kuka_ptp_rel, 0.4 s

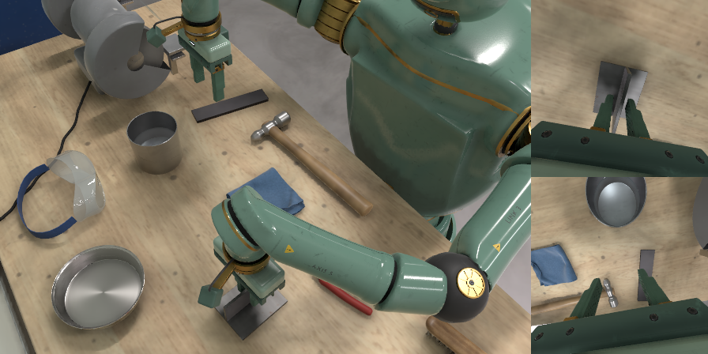R joints 126 62 -86 119 -119 134 11, 421 -282 152, 1 0 -100, -2 -100 0, 60. L joints 95 13 -67 72 127 -136 -70, 591 72 40, 0 -1 -100, 6 -100 1, 22. Torso joints 225. Camera 779 351 747, -39 -50 -78, -78 62 0

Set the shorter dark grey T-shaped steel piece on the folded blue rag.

L: PTP_REL {A1 -0.69, A2 -0.09, A3 0.17, A4 -0.02, A5 -0.97, A6 0.42, A7 -0.45}
